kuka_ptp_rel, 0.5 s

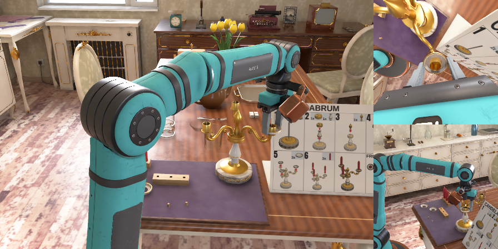R joints 64 5 90 0 85 96, 348 -583 235, 0 0 -100, 35 -94 0, 55. Camera -440 -2 730, 83 -31 -46, -35 -94 0

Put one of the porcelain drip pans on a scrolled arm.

PTP_REL {A1 0.10, A2 -0.22, A3 0.58, A4 0.09, A5 -0.78, A6 -0.11}
GRIP(72.0)
